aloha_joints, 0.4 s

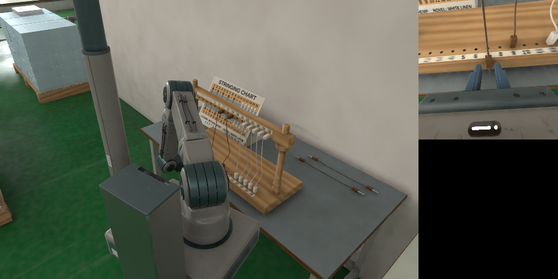R joints -49 71 10 102 -109 66 -11, 490 330 74, 84 -22 -50, -25 -97 0, 24. Torso joints 609. Base. Camera -422 -363 977, 68 49 -55, 58 -81 0
[-0.849, 1.245, 0.175, 1.788, -1.903, 1.157, -0.185, 0.22, 0.609, 0.000, 0.000, 0.000]

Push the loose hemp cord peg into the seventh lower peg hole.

[-0.831, 1.265, 0.158, 1.757, -1.925, 1.136, -0.192, 0.22, 0.609, 0.000, 0.000, 0.000]
